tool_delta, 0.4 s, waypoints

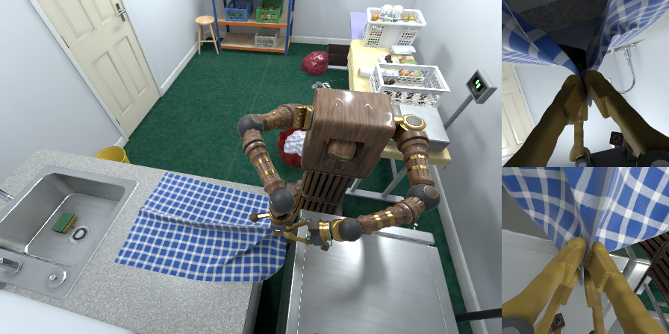R 63 789 316, -1 100 -1, 23 1 97, 2. L 98 799 311, -90 41 13, -16 -4 -99, 2. Camera 1796, -3 79 61, 100 4 0

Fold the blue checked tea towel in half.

R501500499500500501540 L500500500500500500498
